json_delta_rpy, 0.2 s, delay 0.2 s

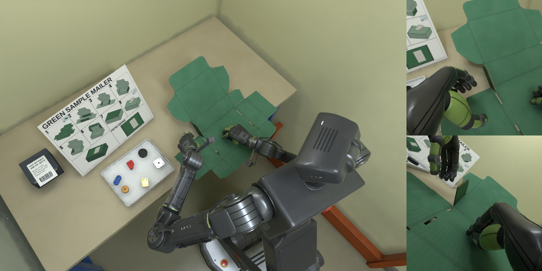R 417 -9 14, 53 26 -81, 72 37 59, 0, tips 12 49 122, 22 48 125, 4 52 126, -12 47 122, -27 49 109. L 427 144 69, 8 -48 -87, -98 -18 1, 60, tips 15 -10 124, 21 -85 125, 4 -84 125, -12 -85 122, -27 -87 109. Base. Camera -32 475 1280, 35 -28 -89, -48 -87 8

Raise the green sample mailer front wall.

{"right": {"position": {"x": -0.3, "y": 0.1, "z": 10.9}}, "left": {"position": {"x": -18.0, "y": -18.4, "z": -0.4}, "rotation": {"roll": 4.3, "pitch": -6.2, "yaw": 1.0}}}
